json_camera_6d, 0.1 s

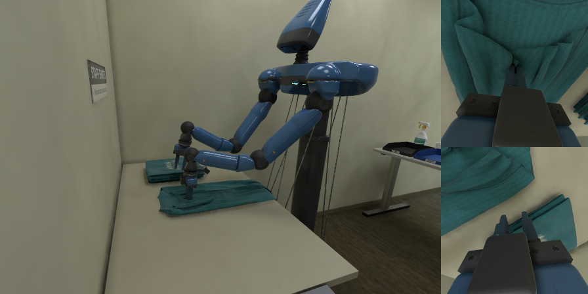R -227 111 1267, -23 95 19, -97 -22 -5, 32. L -158 249 1132, -11 94 33, -33 -34 88, 3. Base. Camera 571, 3 -96 -27
{"right": {"position": [-0.227, 0.111, 1.267], "rotation": [0.008, 0.201, -0.980, -0.974, -0.219, -0.053], "gripper": 0.032}, "left": {"position": [-0.158, 0.249, 1.132], "rotation": [-0.937, 0.016, -0.349, -0.333, -0.343, 0.878], "gripper": 0.003}, "base": [0.000, 0.000, 0.000]}

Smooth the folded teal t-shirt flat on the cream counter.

{"right": {"position": [-0.227, 0.111, 1.267], "rotation": [0.008, 0.201, -0.980, -0.974, -0.218, -0.053], "gripper": 0.032}, "left": {"position": [-0.157, 0.250, 1.130], "rotation": [-0.937, 0.016, -0.349, -0.333, -0.343, 0.878], "gripper": 0.006}, "base": [0.000, 0.000, 0.000]}
